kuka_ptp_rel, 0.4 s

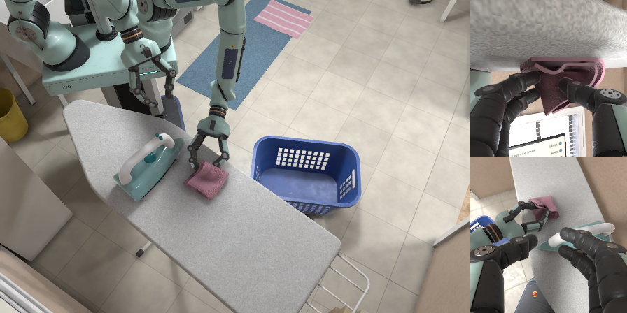R joints -80 33 -33 111 -38 31 135, 503 174 1134, 57 21 -80, 35 -94 0, 33, tips 0 -28 176, 15 26 178, -15 27 178. L joints 24 42 -5 126 -34 -68 -77, 655 270 921, 84 -42 -33, 44 90 -1, 27, tips 0 27 177, 15 -21 178, -15 -25 178. Torso joints 530. Camera 1287 215 2030, -50 13 -86, 24 97 1

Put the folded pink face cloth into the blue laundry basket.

R: GRIP(33.0)
L: PTP_REL {A1 2.00, A2 -0.99, A3 -0.87, A4 0.85, A5 -2.59, A6 -1.06, A7 1.10}
L: GRIP(28.6)
